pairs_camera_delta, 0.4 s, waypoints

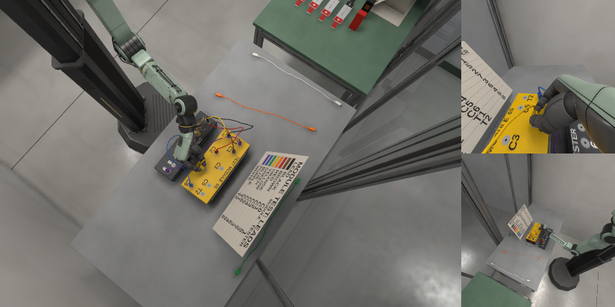R -127 51 1165, 49 59 64, -66 73 -16, 0, tips 21 43 149, 21 70 150, 9 54 75, -13 52 67. Base. Camera 1289, 0 -22 -98

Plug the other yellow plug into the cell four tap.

position x=+4 y=+1 z=+0 rotation rx=+2.7 ry=-3.6 rz=+0.8 grip=-1 thumb thumb_x=-1 thumb_y=+16 thumb_z=-5 index index_x=+3 index_y=-17 index_z=-6 middle middle_x=+0 middle_y=+0 middle_z=+0 ring ring_x=+0 ring_y=+0 ring_z=+0 | base forward=+0 left=+0 turn_left=+0.0
